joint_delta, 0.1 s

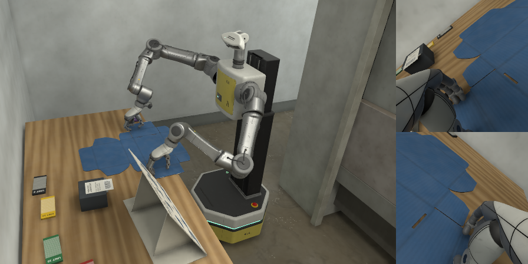R joints 94 55 -106 99 -111 49 -105, 627 -171 8, -14 0 -99, 99 0 -14, 25, tips 15 20 122, 17 77 122, 7 47 81, -11 43 71. L joints 30 46 -28 120 37 -91 46, 616 272 21, -9 0 -100, -99 5 9, 56, tips 12 -13 134, 25 -84 135, 7 -86 135, -11 -90 132. Torso joints 603. Base. Camera 1030 1543 1009, -38 -78 -50, -91 41 5

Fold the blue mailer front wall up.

R499500499499501500498504t500501500i499507502m500500500r500500500 L500499499498501499499506t500500500i500494501m500496501r500500500 B500500500
